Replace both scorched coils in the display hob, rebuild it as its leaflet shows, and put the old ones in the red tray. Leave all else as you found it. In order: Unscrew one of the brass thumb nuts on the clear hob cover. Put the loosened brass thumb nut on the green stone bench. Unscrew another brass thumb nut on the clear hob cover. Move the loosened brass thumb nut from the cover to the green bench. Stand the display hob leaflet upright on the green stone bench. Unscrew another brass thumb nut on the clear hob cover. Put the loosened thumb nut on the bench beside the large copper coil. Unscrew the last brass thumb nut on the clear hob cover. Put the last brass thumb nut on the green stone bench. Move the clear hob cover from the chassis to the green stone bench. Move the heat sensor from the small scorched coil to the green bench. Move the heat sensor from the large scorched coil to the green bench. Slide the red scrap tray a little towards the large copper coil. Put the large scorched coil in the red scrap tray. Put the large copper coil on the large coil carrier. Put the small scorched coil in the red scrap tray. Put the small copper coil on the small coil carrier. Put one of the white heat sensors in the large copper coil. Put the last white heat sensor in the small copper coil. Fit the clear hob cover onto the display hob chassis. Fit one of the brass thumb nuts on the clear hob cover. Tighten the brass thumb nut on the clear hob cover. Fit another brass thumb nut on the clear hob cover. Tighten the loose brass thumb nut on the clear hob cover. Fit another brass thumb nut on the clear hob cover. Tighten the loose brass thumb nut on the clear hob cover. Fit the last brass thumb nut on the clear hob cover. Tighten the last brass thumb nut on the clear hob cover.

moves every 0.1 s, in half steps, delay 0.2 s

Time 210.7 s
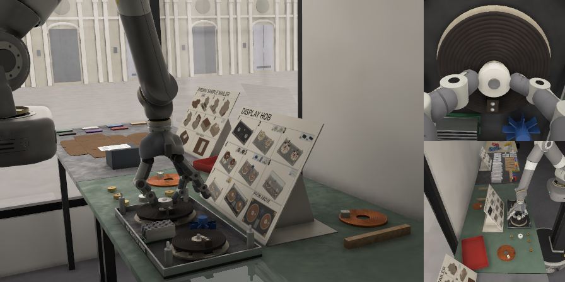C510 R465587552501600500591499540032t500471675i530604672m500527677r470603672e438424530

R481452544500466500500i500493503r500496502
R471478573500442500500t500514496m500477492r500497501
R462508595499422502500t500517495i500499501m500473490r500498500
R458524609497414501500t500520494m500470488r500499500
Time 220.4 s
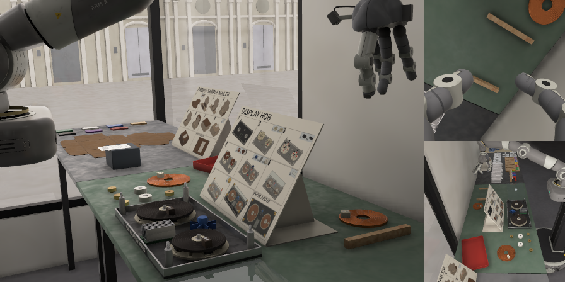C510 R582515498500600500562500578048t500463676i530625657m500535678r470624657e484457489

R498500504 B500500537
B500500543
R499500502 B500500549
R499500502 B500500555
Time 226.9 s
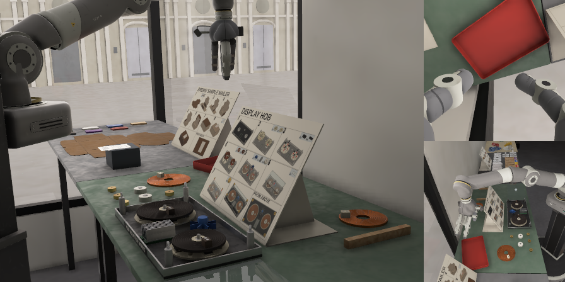C510 R511515669500600500495500600048t500463676i530625657m500535678r470624657e444457597

R494552490500522500500t500512500m500488500
R493566488500528500500t500504499i500499500m500494499r500499501
R490586484500534500500t500513496i500497503m500481494r500495505
R487598480501538498500t500504499i500500499m500495499r500500501
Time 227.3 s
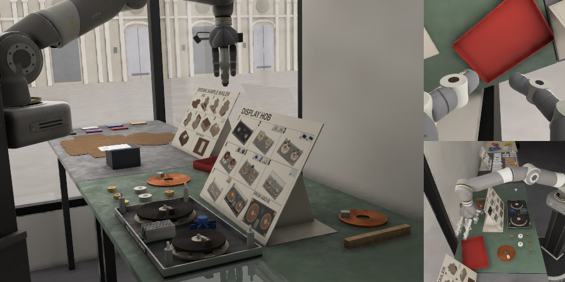C510 R509526667500600499511501599027t500473676i530624658m500524678r470624657e442452595

R486606480503542499500t500511497i500496504m500486495r500496503
R487606480502544501500t500497502i500502498m500507503r500502498
R488606479500544500500m500508503r500504496
R488608479501542498500t500495502i500504496r500506494
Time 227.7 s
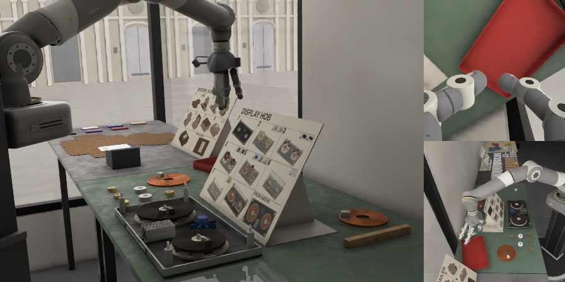C510 R507549662500600500542501591008t500481674i530621660m500512675r470619662e441451595

R486606478501542498500i500501499
R487598480502540501500r500505496
R490586484502532501500
R495570488501524498500
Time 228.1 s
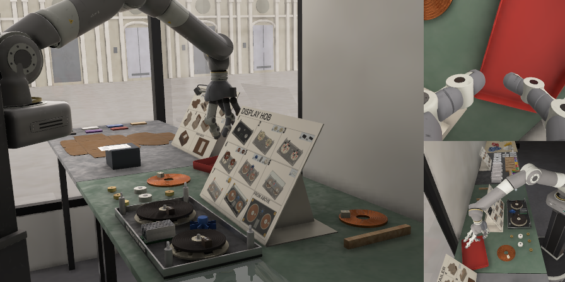C510 R504570658500600499566501575021t500477676i530625657m500521678r470620661e442456598

R495552493501516498500
R496534498
R498516499
hold
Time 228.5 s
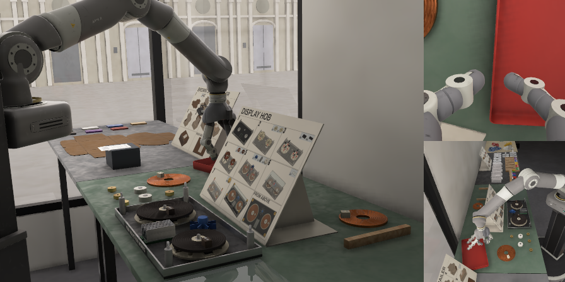C510 R503584656500600500578500563021t500476676i530625657m500521678r470623658e443461600

R500498500500500500500
hold
hold
R500516500
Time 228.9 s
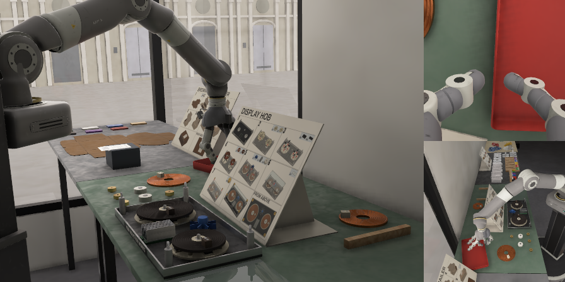C510 R503585656500600500578500563021t500476676i530625657m500521678r470623658e443461600

R500532500
R500538500
R499534502
R498530499
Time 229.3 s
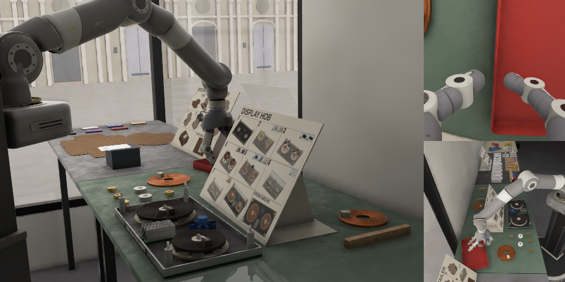C510 R503590656500600500578500563021t500476676i530625657m500521678r470623658e444465601

R500522500
R500512500
hold
hold
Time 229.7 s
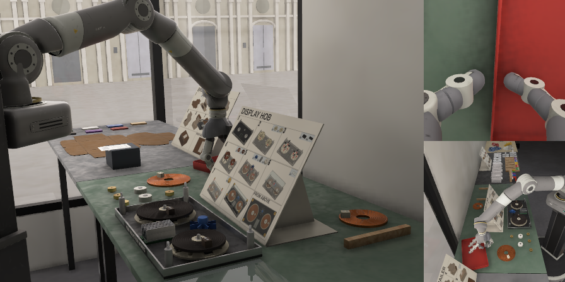C510 R503596656500600500578500563021t500476676i530625657m500521678r470623658e445469602

hold
Rt500503500m500496500
Rt500504500
R500500500t500504500m500495500
Rt500504500m500495500
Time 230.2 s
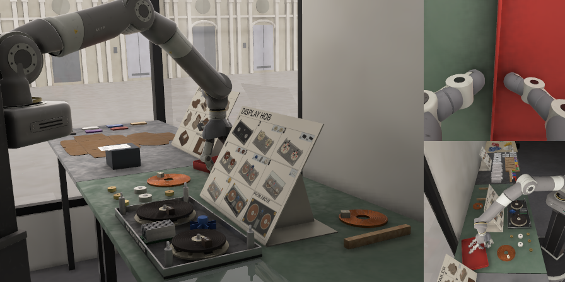C510 R503596656500600500578500563019t500478676i530625657m500520678r470623658e445469602

Rt500504500m500495500
Rt500504500m500495500
Rt500504500m500495500
Rt500504500m500495500
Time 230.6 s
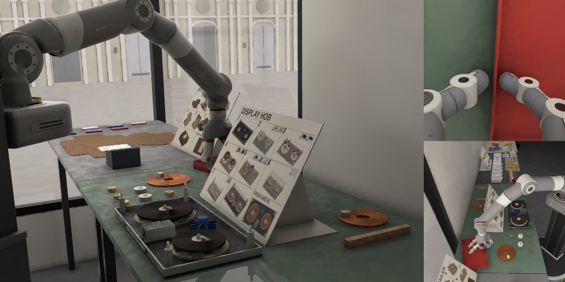C510 R503596656500600500578500563008t500482676i530625657m500514678r470623658e445469602

Rt500504500m500499500
Rt500504500
Rt500499500m500499499
R500500491t500503498i500498502m500490496r500500499
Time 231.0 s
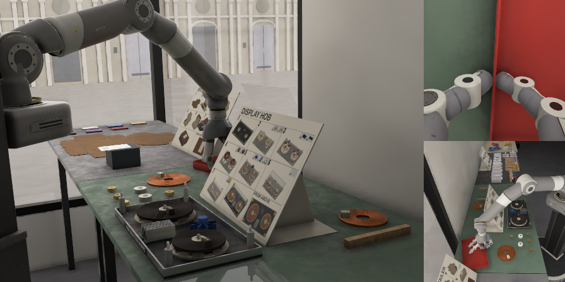C510 R503596656500600500578500563001t500487676i530625657m500511678r470623658e445469602

R500500482t500508496i500493506m500483493r500496503
R498500477t500512494i500493506m500479490r500493506
R498498477t500512495i500492506m500481491r500493505
R500498478500502500500i500492506r500495504
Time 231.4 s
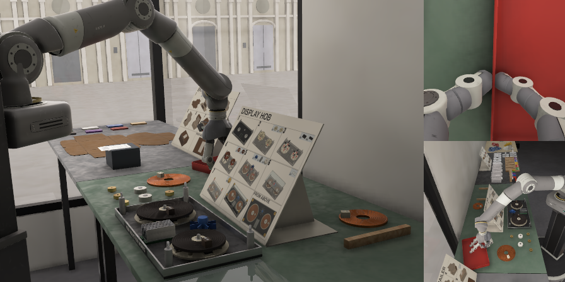C510 R502596653500600500578500563000t500487675i530619662m500508677r470616665e445466601

R500498478i500492506r500495503
R500500478i500492505r500494504
R498498481i500492505r500495503
R499498488i500492505r500494504
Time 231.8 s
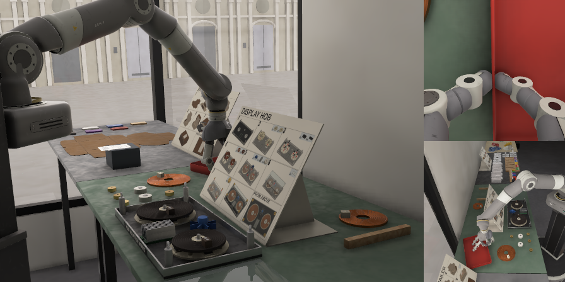C510 R502596648500600500578500562000t500487675i530610669m500508677r470609669e445463599

Ri500492505r500495503
hold
hold
Rt500506498i500500499m500491496r500501500
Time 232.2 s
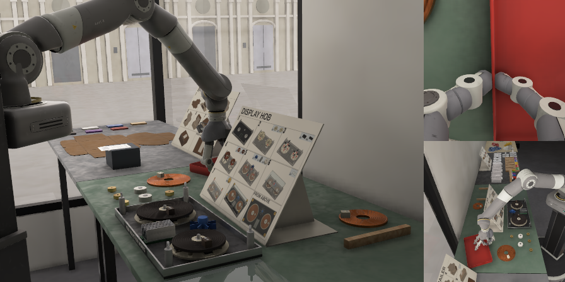C510 R502596647500600500578500562000t500487675i530600674m500508677r470603673e446462598

Rt500501500i500503498m500499500
Rt500499500m500501500
Rt500497500i500502499m500502500
Rt500496499m500503499r500501499
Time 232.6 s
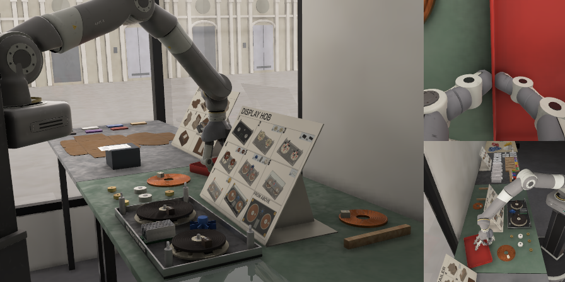C510 R502596647500600500578500562000t500486676i530602673m500510678r470604673e446462598

Rt500492500i500507496m500510500r500505496
Rt500487500i500514491m500515500r500510493
Rt500490501i500516489r500519486
Ri500514490
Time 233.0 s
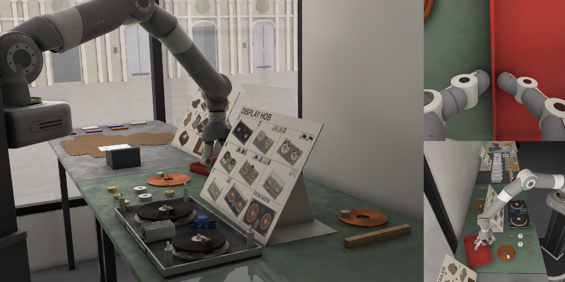C510 R502596647500600500578500562017t500478675i530609669m500519678r470604673e446462598

Rt500497500i500509493r500511491
R500490500i500505495r500505496
R500474500i500503497r500505496
R497454496
